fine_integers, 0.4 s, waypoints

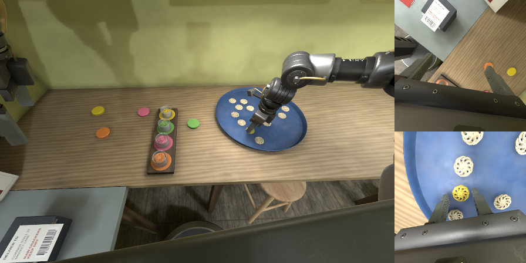R 515 -318 38, 13 11 -98, 67 -74 1, 48. L 383 305 327, -11 28 -95, 93 36 0, 110. Base. Head -9 52. Camera 125 -11 544, 61 -9 -78, -15 -99 0
51499,-31773,3810,-28639,-11121,-2562,4767,38310,30503,32734,-16245,-23795,-2434,11000,0,0,0,-1512,9000

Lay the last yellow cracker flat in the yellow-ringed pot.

51537,-31689,2038,-28640,-11116,-2564,4767,38330,30514,32720,-16245,-23792,-2431,11000,-1,3,-6,-1509,8995
